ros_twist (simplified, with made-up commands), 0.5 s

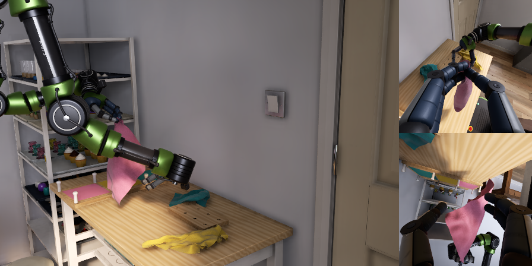R 448 -171 951, -12 87 -48, -91 -29 -29, 70, tips 0 -44 145, 12 42 147, -12 43 147. L 380 -40 1145, 32 -78 -53, -92 -38 1, 0, tips 0 5 146, 12 -4 147, -12 -6 148. Base. Camera -204 -1303 1383, 59 78 -21, 80 -60 -3

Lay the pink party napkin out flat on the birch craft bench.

right_twist: {linear: {x: 0.051, y: 0.012, z: 0.040}, angular: {x: -0.39, y: -0.37, z: 0.38}}
right_gripper: {position: 0.070}
right_thumb: {thumb_x: 0.000, thumb_y: 0.000, thumb_z: 0.000}
right_index: {index_x: 0.000, index_y: 0.000, index_z: 0.000}
right_middle: {middle_x: 0.000, middle_y: 0.000, middle_z: 0.000}
left_twist: {linear: {x: 0.000, y: 0.000, z: 0.000}, angular: {x: 0.00, y: 0.00, z: 0.00}}
left_gripper: {position: 0.000}
left_thumb: {thumb_x: 0.000, thumb_y: 0.000, thumb_z: 0.000}
left_index: {index_x: 0.000, index_y: 0.000, index_z: 0.000}
left_middle: {middle_x: 0.000, middle_y: 0.000, middle_z: 0.000}
cmd_vel: {linear: {x: 0.000, y: 0.000}, angular: {z: 0.000}}
